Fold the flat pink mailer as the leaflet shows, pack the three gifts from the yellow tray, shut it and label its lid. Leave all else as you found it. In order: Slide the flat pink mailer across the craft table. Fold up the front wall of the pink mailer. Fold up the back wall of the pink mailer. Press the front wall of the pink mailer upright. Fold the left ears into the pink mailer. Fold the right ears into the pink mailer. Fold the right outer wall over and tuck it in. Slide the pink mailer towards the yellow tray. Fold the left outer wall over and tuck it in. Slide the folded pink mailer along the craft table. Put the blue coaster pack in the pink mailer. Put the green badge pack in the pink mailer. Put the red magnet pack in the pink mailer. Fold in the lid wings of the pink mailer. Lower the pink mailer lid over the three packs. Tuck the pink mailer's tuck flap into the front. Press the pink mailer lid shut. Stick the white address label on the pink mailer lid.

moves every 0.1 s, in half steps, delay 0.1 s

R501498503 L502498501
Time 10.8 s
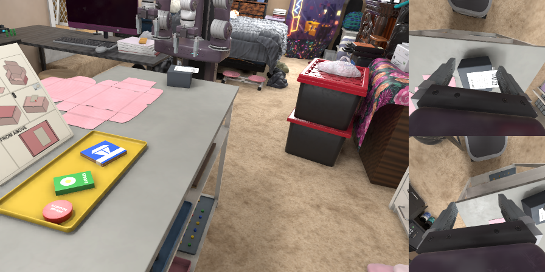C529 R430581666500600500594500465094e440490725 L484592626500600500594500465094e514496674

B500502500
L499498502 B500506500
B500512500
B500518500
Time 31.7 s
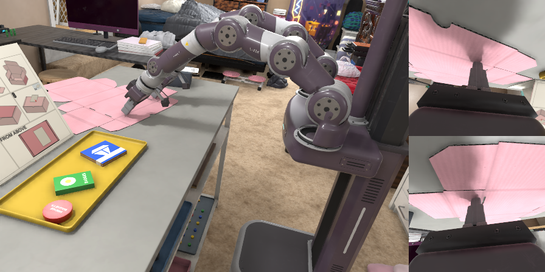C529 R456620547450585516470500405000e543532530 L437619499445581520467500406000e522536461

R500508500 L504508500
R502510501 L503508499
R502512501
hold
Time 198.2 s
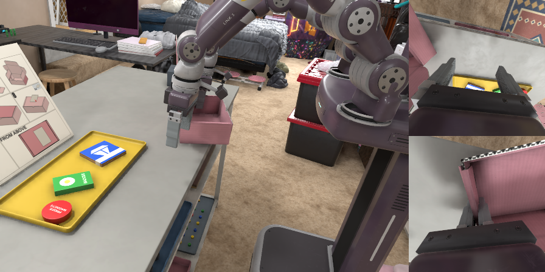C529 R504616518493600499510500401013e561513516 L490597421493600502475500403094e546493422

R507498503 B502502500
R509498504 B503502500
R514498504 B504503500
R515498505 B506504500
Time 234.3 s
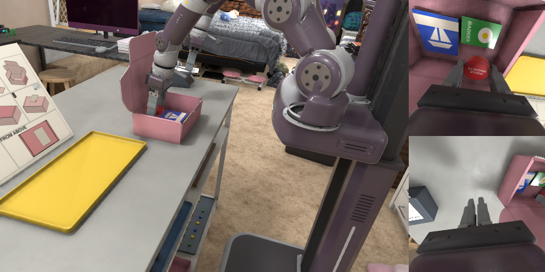C529 R490590551481597483509485402010e547491530 L466608479484599504475500403056e515500447

L499574502
L501554498
L502526496
hold
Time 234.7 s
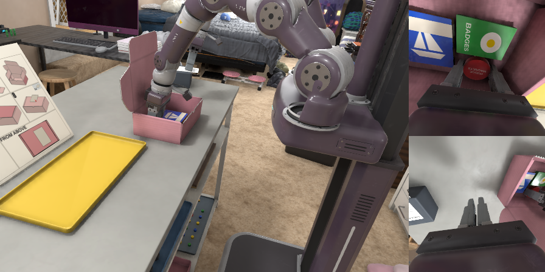C529 R490590551481597483509485402010e547491530 L466621480483599504475500403056e511510450

L502500496
hold
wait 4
L500500496
hold
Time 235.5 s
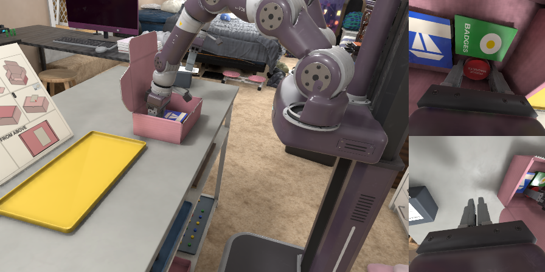C529 R490590551481597483509485402010e547491530 L466622480483598504475500403056e511511450

hold
hold
L502500496500500500515
L500498496500500500511
Re497504501 Le494496504
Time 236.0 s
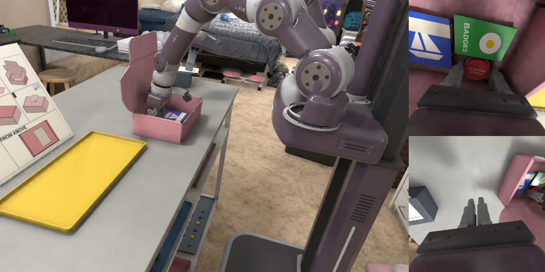C529 R491590551481597483509485402010e547491530 L466622479483598504475500403065e511511450

L502494496
L503474495
L503450493500500500496
L509432495499500502500
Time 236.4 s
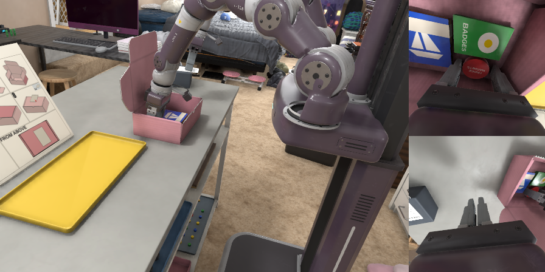C529 R490590551481597483509485402010e547491530 L466620479483598504475500403067e511508450

L516424499501500503496
L519422493
L519426483499502502496
L515442459500510504500
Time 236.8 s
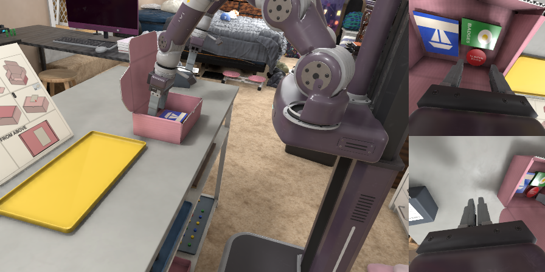C529 R491590551481597483509485402010e547491530 L468604478482598505475500403059e517496446

L515458432501518507496
L513462417501520507500
L512460415503522508496
L510462414502522510500
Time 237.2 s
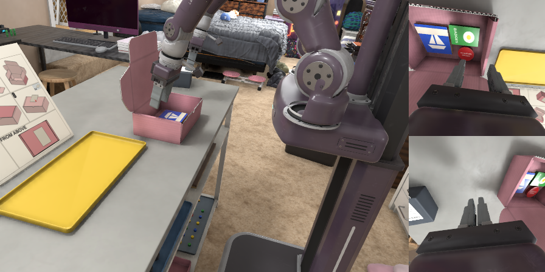C529 R490590551481597483509485402010e547491530 L471593465477597508464500407051e523485436

L506464412502520510496
L504466411505520509500
L504472418503520508496
L503484448502512505500
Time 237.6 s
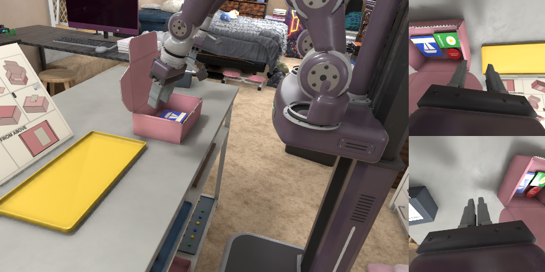C529 R490590551481597483509485402010e547491530 L473585447472595516449499414043e529476422

L500494480499504502496
hold
hold
L503500499
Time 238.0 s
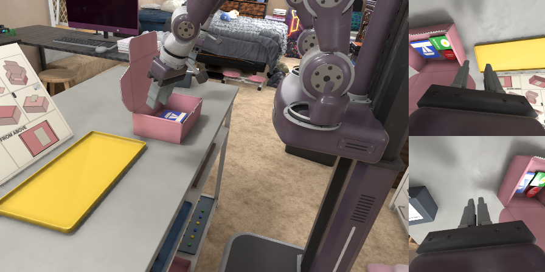C529 R490590551481597483509485402010e546491530 L473583440471594518444498417035e531475418

L500498496
L491496491498500504500
L480496486495500511503
L469492481493500514500
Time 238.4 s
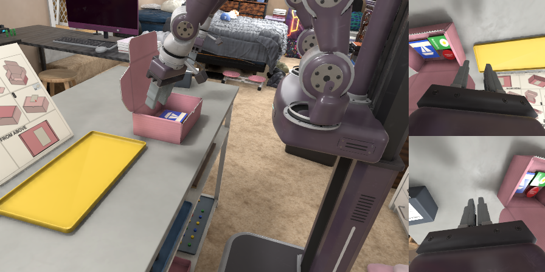C529 R491590551481597483509485402010e547491530 L472583440470594517445497417035e531475418

L458486478493502519495
L447480477492504525500
L441474481493506530500
L437468488495508533500
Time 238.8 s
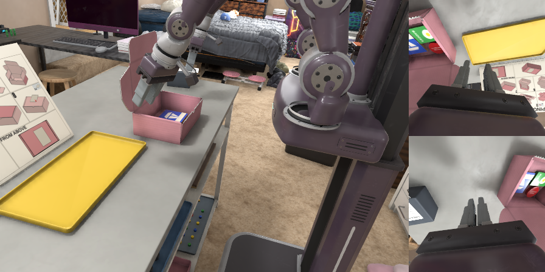C529 R490590551481597483509485402010e547491530 L462581435457589513445485418034e530475417

L435460498502512534500
L439456511506518534500e496508489
L448454526511524532500e496510489
L461454539516530527500e494508490
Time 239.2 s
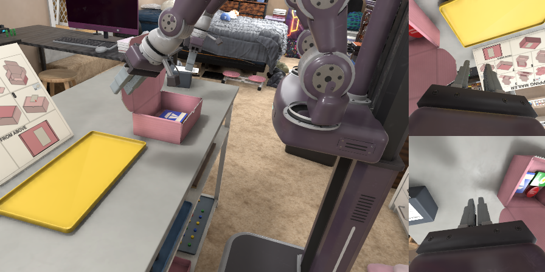C529 R490590551481597483509485402010e547491530 L448573436438576518442471424034e528476416

L479458548519534520500e492504489
Re494496504 L497464547519536511500e493504488
L511468536514538504500e496502485
L522476524507538499500e497500483
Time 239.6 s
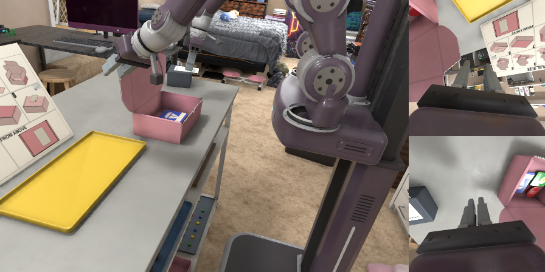C529 R490590551481597483509485402010e547491530 L443564445435563542430470435034e527477414

L528484507503534495500e499498484
L533490496498530490500e499498484
L535498486493528486500e500498487
L538504476488524483500e500500487
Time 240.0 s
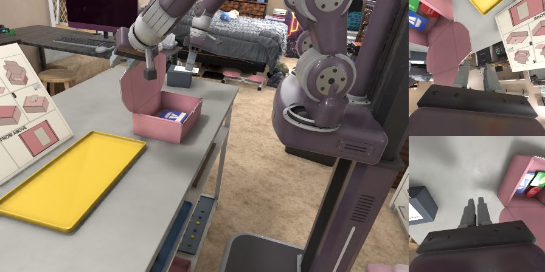C529 R490590551481597483509485402010e546491530 L448561448450564558414474455034e528476410

L536508471486520482500
L533508467487516485500
L529510467487512485500
L523508471488508488500
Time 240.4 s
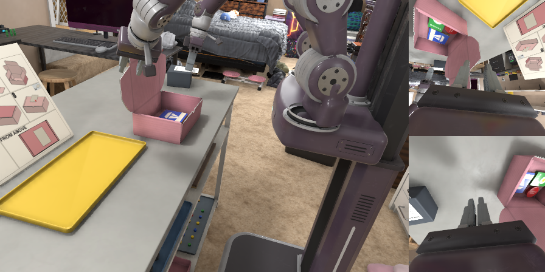C529 R490590551481597483509485402010e547491530 L455562442467574558406482471034e528475408

L515504478491506491500
L510502487
hold
L503500499498500499500
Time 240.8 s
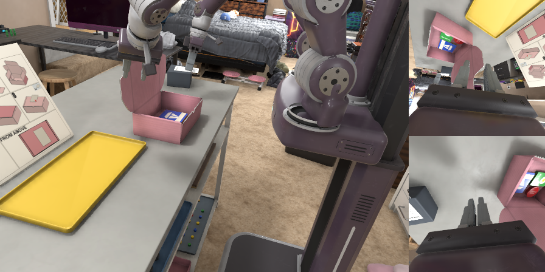C529 R490590551481597483509485402010e547491530 L459564438475580555404486476034e528475407

L501498498
hold
hold
B504493500
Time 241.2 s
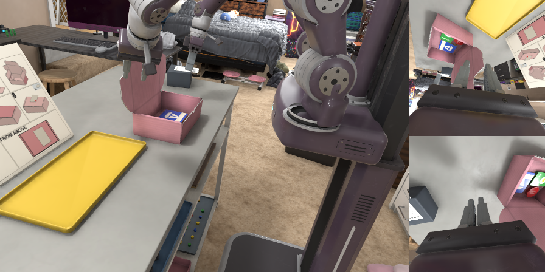C529 R490590551481597483509485402010e547491530 L459564437475580554404487476034e528475407

B511482500
B516476500
B515478500
B508488500
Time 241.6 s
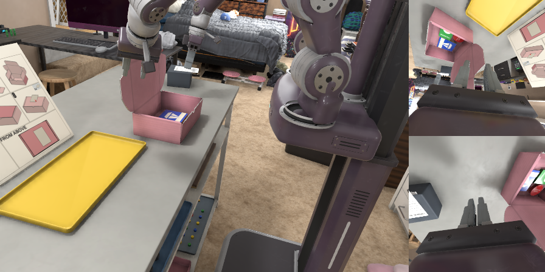C529 R488590558481597484509485402010e544491538 L457564444475580554404487476034e526475414

hold
hold
hold
hold
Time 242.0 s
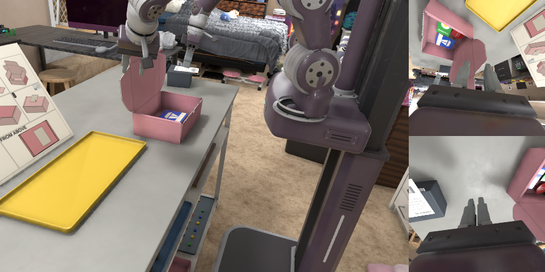C529 R488590561481597484509485402010e544490541 L456564447475580554404487476034e525475417

hold
hold
hold
hold
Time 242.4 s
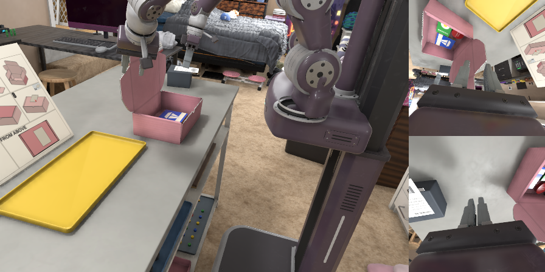C529 R487590562481597483509485402010e543491541 L455564448476580554404487476034e525475417

hold
hold
R500500504502500501500
R499502517508502502500
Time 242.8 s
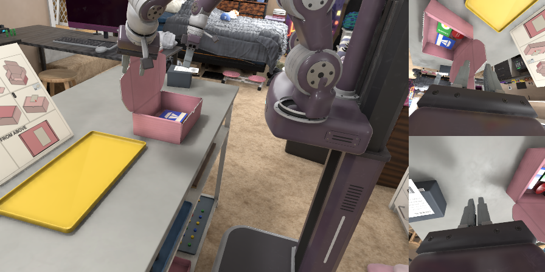C529 R487590562481597483509485402010e543491541 L456564448475580554404487476034e525475417

R497504534519506502500
R491504551528508507500
R482500567534510512500
R469492578541510517500
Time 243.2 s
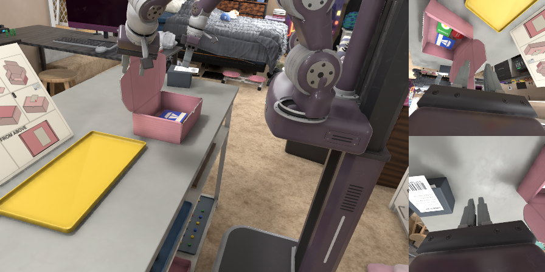C529 R486591569478598496506497400010e543491541 L456564448475580554404487476034e525475417

R454478582545508526500
R437462576546502538500
R421444560543496549500
R406428531537486557500
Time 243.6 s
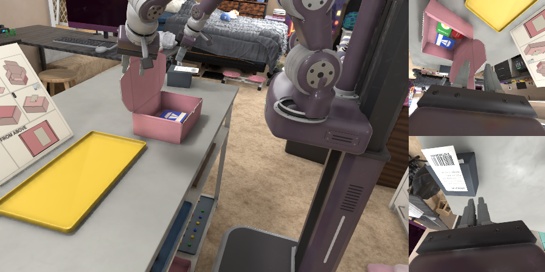C529 R476587586461588527499529404010e543492541 L456564448475580554404487476034e525475417

R398416491525474563500
R395410450509460569500
R401412404495446566500
R422424370481434558500
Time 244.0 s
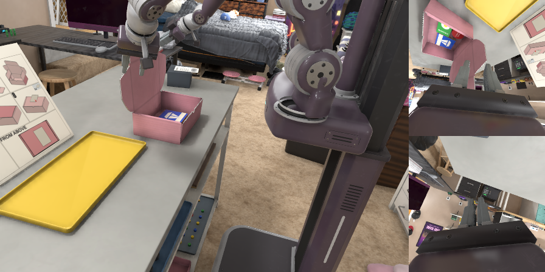C529 R453571585422555530497545411010e542492541 L456564448475580554404487476034e525475417

R451450361473424543500e487536518 Le498500499
R480482380475422524500e480552528
R503518410481428507500e479564534 Le498500499
R520544443487438494500e478574538 Le497498501
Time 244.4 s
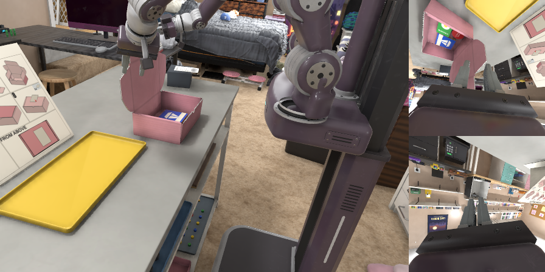C529 R441560558407528477532534411010e539498543 L456564448475580554404487476034e525475417

R532562469494446484500e482574538 Le497498501
R542568487500456478500e486572533 Le497498501
R546570497502464477500e492564527
R546562502504472478500e492556523 Le500502500
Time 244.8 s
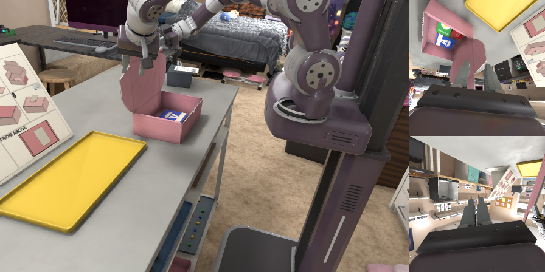C529 R447572550427535442567524430010e535512551 L455564448475580554404486476034e525474417

R541552506503478479500e497546516 Le497500501
R533540505504484482500e494534513
R522526504503490488500e497524507 Le497500501
R513512502503496495500e499512502
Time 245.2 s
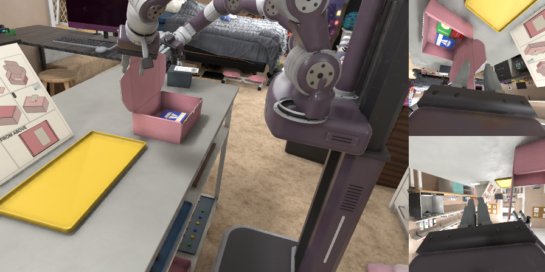C529 R455584552444547431581514443010e534522555 L456564448475580554404487476034e525475417

hold
hold
R501496498500500500500
hold
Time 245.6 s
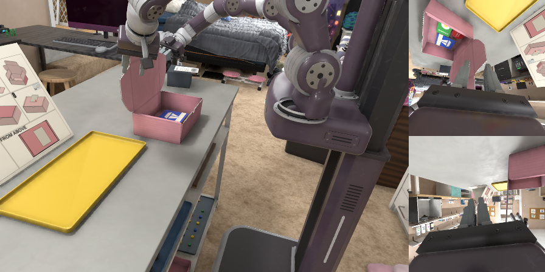C529 R457586552447549431583512445010e534523555 L456564448475580554404487476034e525475417

R500496496500500500515 L497496505503506499500
R495494487 L490494515507516494500
R492494480500500500516 L483492523510524494503
R491494478 L479492525512526493500
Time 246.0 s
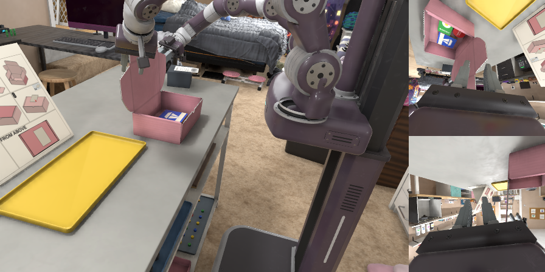C529 R456586551447549431583512445025e534523554 L455563450480580557402489482034e522476417

R491494476500500500515 L481494526514528493496
R493494477 L484492525514528493500
R496496480 L485490526512526493497
R498500481 L484490528512526493500
